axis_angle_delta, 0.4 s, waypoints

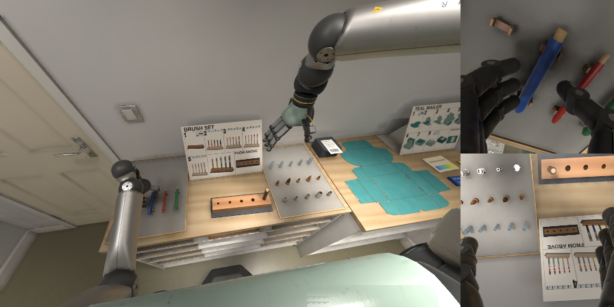R 494 -267 377, 0 0 -100, 0 100 0, 126, tips 0 -75 145, 23 74 147, 0 74 147, -23 74 147. L 515 329 54, 0 0 -100, 39 -92 0, 38, tips 0 30 145, 23 -26 146, 0 -26 146, -23 -26 146. Base. Head -8 48. Camera 133 -11 750, 66 -9 -75, -14 -99 0

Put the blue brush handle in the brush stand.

right position: 0.0 0.0 0.0
left position: 0.0 -0.1 -0.2; rotation: 0.00 0.01 -1.00 14.3; gripper: 3.7; thumb: 0.0 -0.3 0.0; index: 0.0 -0.1 0.0; middle: 0.0 -0.1 0.0; ring: 0.0 -0.1 0.0
base: 0.0 0.0 0.0
